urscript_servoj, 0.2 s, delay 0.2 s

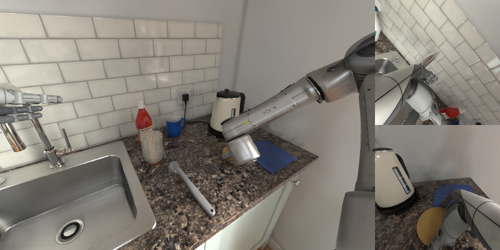R joints -49 133 29 125 -130 73 7, 494 -508 29, 66 -9 -74, -18 -98 -3, 74, tips 9 -10 133, 17 112 134, 7 47 80, -11 43 71. L joints 69 50 -20 117 -126 86 -44, 619 62 334, 46 -85 -26, -79 -52 33, 104, tips 9 10 133, 25 -112 135, 7 -113 135, -11 -113 131. Torso joints 656. Camera 133 -48 466, 75 -45 -48, -52 -86 0
servoj([-0.8639, 2.3139, 0.4992, 2.1778, -2.2633, 1.2728, 0.1208]) # right
rq_move(74) # right
set_thumb([0.009, -0.010, 0.133]) # right
set_index([0.017, 0.112, 0.134]) # right
set_middle([0.007, 0.047, 0.080]) # right
set_ring([-0.011, 0.043, 0.071]) # right
servoj([1.2094, 0.8801, -0.3430, 2.0502, -2.1937, 1.4995, -0.7603]) # left
rq_move(0) # left
set_thumb([0.009, 0.010, 0.133]) # left
set_index([0.025, -0.112, 0.135]) # left
set_middle([0.007, -0.113, 0.135]) # left
set_ring([-0.011, -0.113, 0.131]) # left
set_torso([0.656])

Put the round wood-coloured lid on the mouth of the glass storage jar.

servoj([-0.8642, 2.3156, 0.5003, 2.1777, -2.2622, 1.2735, 0.1217]) # right
rq_move(95) # right
set_thumb([0.010, -0.004, 0.134]) # right
set_index([0.016, 0.102, 0.136]) # right
set_middle([0.006, 0.047, 0.081]) # right
